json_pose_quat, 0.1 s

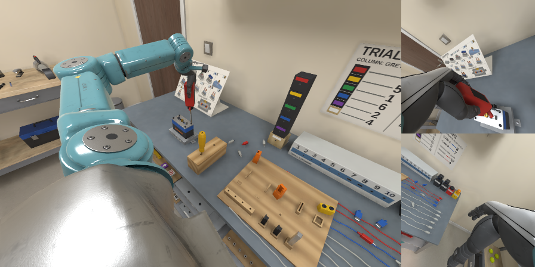R 369 -448 405, 0 0 -100, 100 0 0, 96, tips 15 -12 123, 21 106 124, 4 106 125. L 366 666 275, -3 3 -100, -60 -80 -1, 37, tips 15 -19 125, 21 -71 126, 4 -71 126. Base. Head 61 40. Camera 87 74 583, 37 67 -65, 87 -49 0
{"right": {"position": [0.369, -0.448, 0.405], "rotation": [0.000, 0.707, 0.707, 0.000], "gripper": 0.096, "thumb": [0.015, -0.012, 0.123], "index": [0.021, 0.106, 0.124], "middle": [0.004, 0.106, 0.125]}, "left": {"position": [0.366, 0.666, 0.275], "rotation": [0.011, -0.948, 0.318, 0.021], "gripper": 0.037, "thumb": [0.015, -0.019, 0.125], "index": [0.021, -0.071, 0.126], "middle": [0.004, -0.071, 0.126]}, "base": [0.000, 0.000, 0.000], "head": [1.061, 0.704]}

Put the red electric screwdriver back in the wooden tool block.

{"right": {"position": [0.369, -0.449, 0.405]}, "left": {"position": [0.366, 0.666, 0.278], "rotation": [0.010, -0.959, 0.284, 0.021], "gripper": 0.022, "thumb": [0.019, -0.037, 0.122], "index": [0.021, -0.060, 0.124], "middle": [0.004, -0.064, 0.123]}}
